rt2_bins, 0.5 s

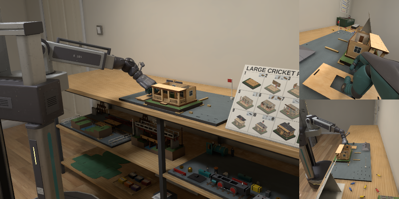R 487 -446 42, 40 -17 -90, -38 -92 0, 7, tips 18 29 104, 18 66 104, 6 36 86, -9 31 78, -18 32 70. Base. Camera -1271 -1240 550, 87 41 -27, 41 -91 -5

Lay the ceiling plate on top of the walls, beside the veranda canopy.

0 128 127 124 128 128 128 237 128 127 129 128 129 129 128 128 129 128 129 129 128 128 129 128 128 128
